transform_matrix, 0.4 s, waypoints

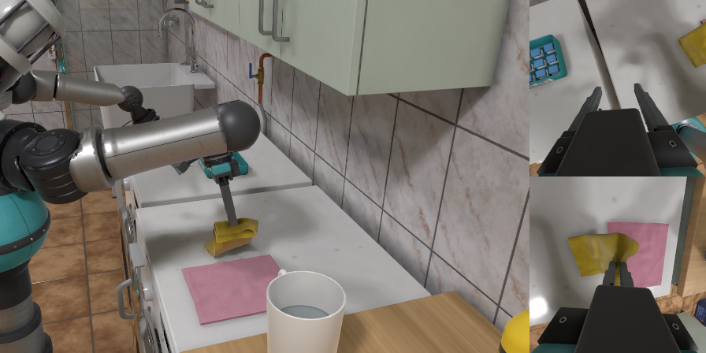R 378 -307 964, -7 -31 -95, -76 -59 25, 8. L 573 -35 972, 28 -47 -84, -86 -52 0, 60. Camera -545 -799 1542, 83 37 -41, 42 -91 3
right matrix: 0.641 -0.764 -0.072 0.378 -0.743 -0.594 -0.309 -0.307 0.193 0.252 -0.948 0.964; gripper: 0.008
left matrix: 0.431 -0.857 0.283 0.573 -0.717 -0.515 -0.469 -0.035 0.547 -0.001 -0.837 0.972; gripper: 0.060

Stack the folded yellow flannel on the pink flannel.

right matrix: 0.743 -0.649 -0.163 0.329 -0.650 -0.643 -0.405 -0.367 0.158 0.407 -0.900 0.945; gripper: 0.005
left matrix: 0.431 -0.857 0.283 0.573 -0.718 -0.515 -0.468 -0.035 0.547 -0.001 -0.837 0.972
